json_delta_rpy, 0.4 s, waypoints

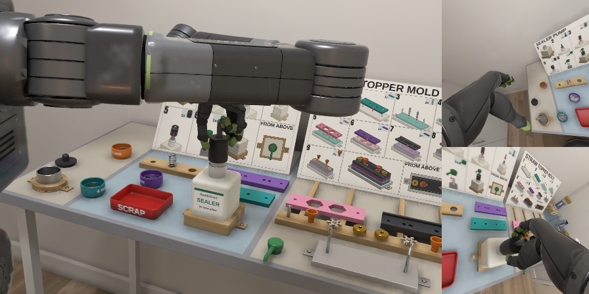R 356 -407 187, 0 0 -100, 58 -81 0, 44, tips 15 17 124, 24 76 125, 7 76 125, -10 40 67, -22 39 60. L 498 -81 471, 0 0 -100, -100 0 0, 96, tips 15 12 123, 21 -106 124, 4 -106 125, -13 -107 122, -28 -104 102. Camera -523 -413 516, 93 0 -36, 2 -100 5

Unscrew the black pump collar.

{"right": {"position": {"x": 0.0, "y": 0.1, "z": -0.1}, "grip": 0.32, "thumb": {"thumb_x": 0.6, "thumb_y": 10.5, "thumb_z": -1.9}, "index": {"index_x": -0.3, "index_y": -7.9, "index_z": -0.3}, "middle": {"middle_x": -0.5, "middle_y": -7.9, "middle_z": -0.7}, "ring": {"ring_x": -0.1, "ring_y": -0.2, "ring_z": -0.3}, "little": {"little_x": 0.5, "little_y": 0.1, "little_z": -0.5}}, "left": {"position": {"x": 0.1, "y": 0.0, "z": 0.0}, "rotation": {"roll": 0.0, "pitch": -0.1, "yaw": 0.0}}}
